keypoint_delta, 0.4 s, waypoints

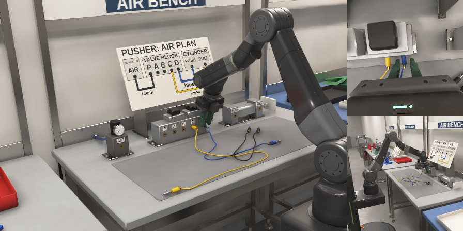R 105 525 1543, -18 94 28, 84 0 54, 26. Base. Camera 583, -1 30 95, 100 5 0

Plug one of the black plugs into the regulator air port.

R562468494516499522527499497 B500500500
